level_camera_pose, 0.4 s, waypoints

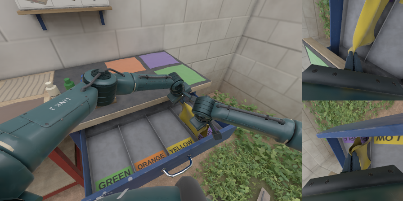R 249 470 377, 38 85 37, -77 51 -38, 3. L 174 470 532, 37 85 38, -77 51 -38, 2. Base. Head 14 41. Camera 1283, 0 66 75, 100 0 0
R562618344538585537423551462003 L544618383537585538423551462002 B500500500 E500500

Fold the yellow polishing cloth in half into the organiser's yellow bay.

R553623340534588534420546461006 L535623379534588534420546461002
